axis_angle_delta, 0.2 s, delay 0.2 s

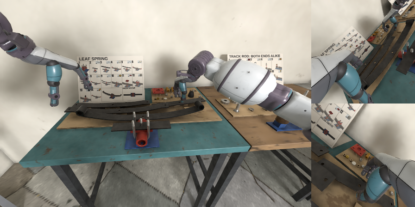R 890 -194 64, 0 0 -100, 98 17 0, 52, tips 21 22 153, 30 94 154, 6 94 155. L 698 276 203, 0 0 -100, -91 41 0, 119, tips 21 14 152, 30 -130 154, 6 -130 154. Base. Head -4 31. Camera 268 -6 402, 85 -6 -52, -7 -100 0

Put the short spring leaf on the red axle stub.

right position: 0.0 0.0 -2.6; rotation: -0.14 0.04 0.99 0.5; thumb: 0.0 0.1 0.0; index: 0.0 0.0 0.0; middle: 0.0 0.0 0.0
left position: 0.0 0.0 0.0
base: 0.0 0.0 0.0
